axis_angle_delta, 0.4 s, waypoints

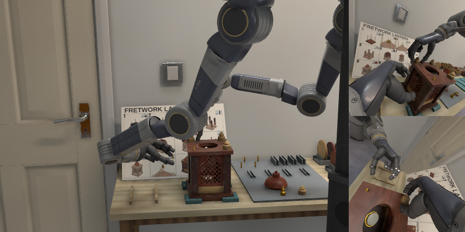R 538 53 186, 0 0 -100, 71 70 0, 35, tips 15 22 124, 24 71 125, 7 72 125, -10 41 66, -21 39 59. L 502 165 144, -35 -80 -49, -84 51 -22, 51, tips 15 -14 125, 24 -80 126, 6 -80 126, -10 -40 66, -21 -39 59. Base. Camera -661 887 581, 82 -53 -21, -54 -84 -3

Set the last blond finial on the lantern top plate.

right position: 0.0 -0.2 2.0; rotation: -0.50 -0.79 -0.34 0.1; gripper: 3.5; thumb: 0.0 -0.1 0.0; index: 0.0 0.0 0.0; middle: 0.1 0.0 0.0; ring: 0.0 0.0 0.0; little: 0.1 0.0 0.1
left gripper: 5.1; thumb: 0.0 0.0 0.0; index: 0.0 0.0 0.0; middle: 0.0 0.0 0.0; ring: 0.0 0.0 0.0; little: 0.0 0.0 0.0
base: 0.0 0.0 0.0
